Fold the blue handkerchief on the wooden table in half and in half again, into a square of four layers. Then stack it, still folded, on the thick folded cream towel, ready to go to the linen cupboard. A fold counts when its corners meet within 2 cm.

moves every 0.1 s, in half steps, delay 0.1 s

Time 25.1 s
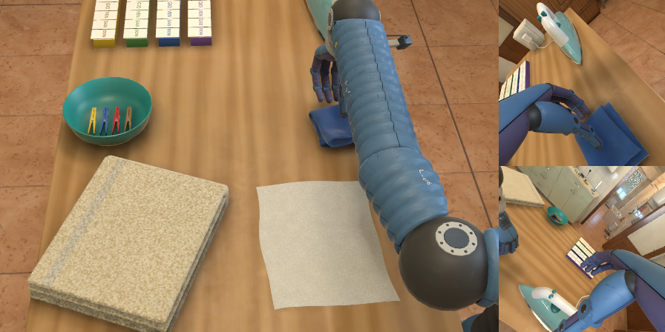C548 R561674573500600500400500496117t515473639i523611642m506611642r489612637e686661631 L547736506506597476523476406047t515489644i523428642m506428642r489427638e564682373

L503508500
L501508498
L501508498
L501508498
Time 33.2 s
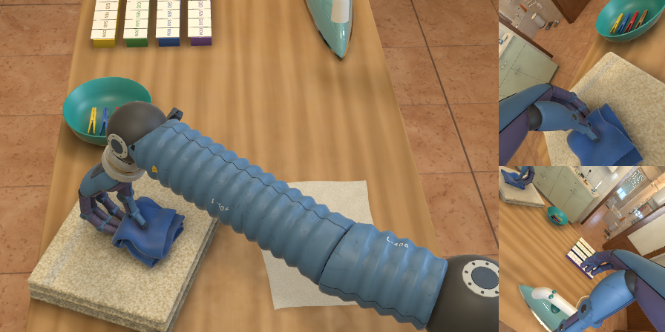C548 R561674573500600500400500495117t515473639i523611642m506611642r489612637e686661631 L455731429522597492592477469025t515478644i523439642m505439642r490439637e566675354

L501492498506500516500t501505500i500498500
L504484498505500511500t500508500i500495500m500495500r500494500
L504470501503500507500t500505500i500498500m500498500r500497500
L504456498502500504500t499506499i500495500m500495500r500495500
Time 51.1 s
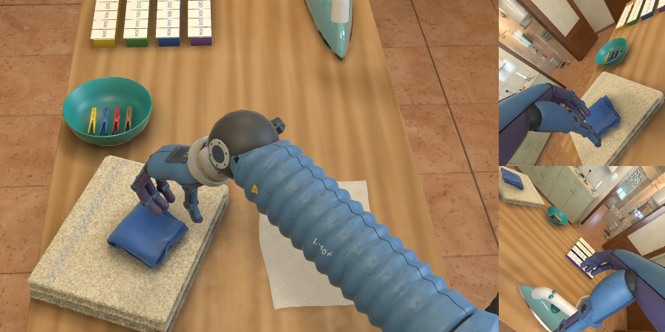C548 R561674573500600500400500496117t515473639i523611642m506611642r489612637e686661631 L478705417493600504586508450041t515487644i523431642m506431642r489430638e584663311

Lt500511499i500490500m500489500r500489500
L503498500
Li500496500
Lm500499500
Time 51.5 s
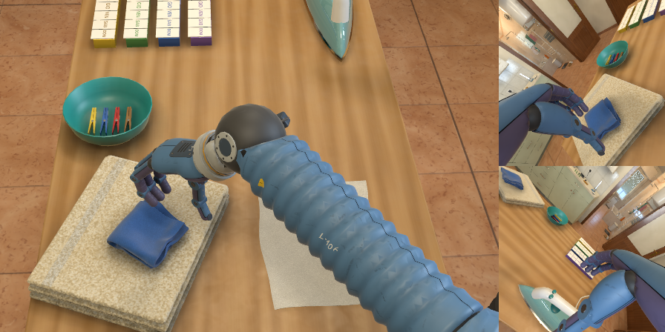C548 R560674573500600500400500495117t515473639i523611642m506611642r489612637e686661631 L479705418493600504587508451061t515497643i523421642m506420642r489420638e584663311

hold
hold
hold
hold
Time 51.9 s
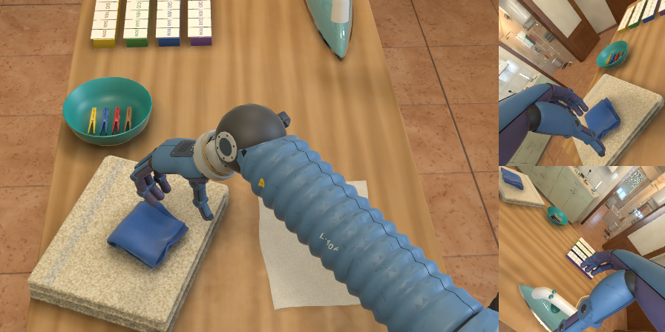C548 R561674573500600500400500496117t515473639i523611642m506611642r489612637e686661631 L479704418493600504587508451063t515497643i523421642m506420642r489419638e584663311

hold
hold
hold
hold
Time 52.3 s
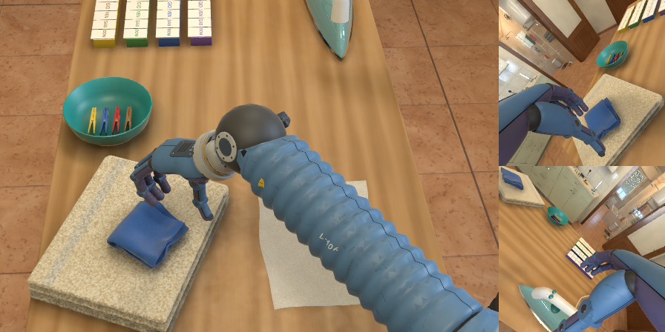C548 R561674573500600500400500496117t515473639i523611642m506611642r489612637e686661631 L479705418493600504587508451063t515497643i523421642m506420642r489419638e584663311

done
